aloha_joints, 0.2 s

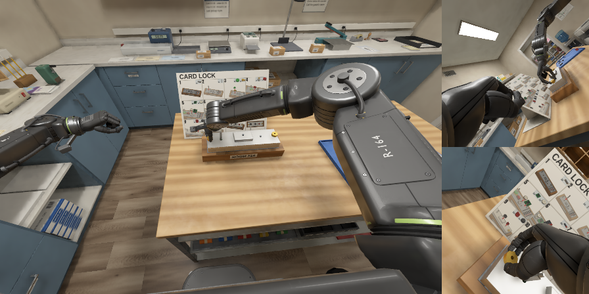R joints 103 13 -122 86 66 -48 80, 603 3 96, -1 1 -100, 99 17 -1, 19, tips 12 22 104, 21 52 106, 5 54 105, -9 35 48, -18 35 43. L joints 78 59 -92 57 -3 68 76, 598 321 170, 29 -62 -73, -24 69 -68, 0, tips 29 -54 85, 17 -35 54, 4 -34 54, -8 -32 49, -19 -32 46. Torso joints 784. Base. Head -5 48. Camera 134 -5 553, 66 -6 -75, -9 -100 0
[1.365, 1.029, -1.614, 0.987, -0.060, 1.191, 1.320, 0.00, 0.029, -0.054, 0.085, 0.017, -0.035, 0.054, 0.004, -0.034, 0.054, -0.008, -0.032, 0.049, -0.019, -0.032, 0.046, 1.802, 0.230, -2.127, 1.495, 1.152, -0.832, 1.389, 0.23, 0.012, 0.022, 0.104, 0.021, 0.052, 0.106, 0.005, 0.054, 0.105, -0.009, 0.035, 0.048, -0.018, 0.035, 0.043, 0.784, 0.000, 0.000, 0.000, -0.086, 0.838]

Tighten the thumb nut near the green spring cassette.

[1.362, 1.029, -1.614, 0.987, -0.059, 1.192, 1.318, 0.00, 0.029, -0.055, 0.085, 0.017, -0.035, 0.053, 0.004, -0.034, 0.054, -0.008, -0.032, 0.050, -0.018, -0.031, 0.046, 1.763, 0.187, -2.071, 1.473, 1.102, -1.035, 1.613, 0.05, 0.014, 0.034, 0.101, 0.019, 0.045, 0.103, 0.005, 0.046, 0.103, -0.009, 0.035, 0.047, -0.017, 0.034, 0.044, 0.786, 0.000, 0.000, 0.000, -0.086, 0.838]
